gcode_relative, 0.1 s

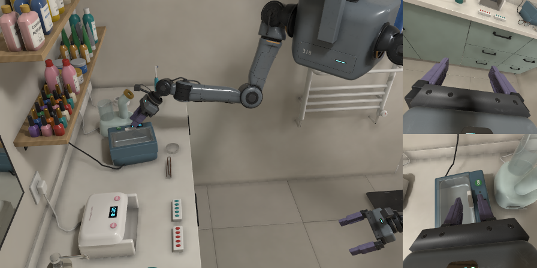R 544 -606 1009, 58 -40 -71, -57 -82 0, 36. L 502 349 973, 53 -66 -52, -74 -66 8, 94. Base. Camera 1343 465 1920, -61 -52 -60, -65 76 -1

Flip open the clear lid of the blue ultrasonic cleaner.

T1 G91 G1 X4.5 Y-2.6 Z-5.9 A0.0 B-0.1 C-0.3 S32.0
